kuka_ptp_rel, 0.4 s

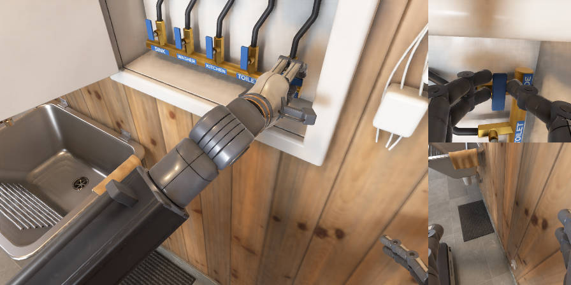R joints 30 106 207 61 -106 6, 646 -274 1085, 29 80 -53, 95 -32 4, 126, tips 0 -75 146, 12 74 147, -12 74 147. L joints -21 115 217 -31 -41 28, 829 -39 1271, 98 -1 -19, -19 -1 -98, 16, tips 0 16 144, 12 -16 145, -12 -17 145. Torso joints 535. Camera 354 -192 1588, 58 41 -70, 56 -83 -3

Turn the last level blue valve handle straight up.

L: PTP_REL {A1 0.11, A2 0.71, A3 3.3, A4 0.35, A5 -0.65, A6 16.29}
L: GRIP(0.0)
L: SET_thumb({thumb_x 0.0, thumb_y -14.5, thumb_z -5.9})
L: SET_index({index_x 0.0, index_y 10.8, index_z -3.8})
L: SET_middle({middle_x 0.0, middle_y 12.1, middle_z -4.2})
